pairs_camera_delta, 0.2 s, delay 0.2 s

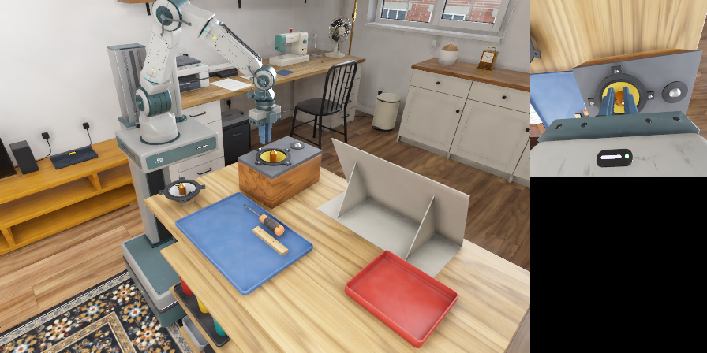R 0 -136 1199, 0 85 53, 75 -35 56, 15. Base. Camera 718, 0 -85 -53

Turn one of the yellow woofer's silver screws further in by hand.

position x=+30 y=+16 z=-30 rotation rx=+0.2 ry=-37.8 rz=-23.4 | base forward=+0 left=+0 turn_left=+0.0
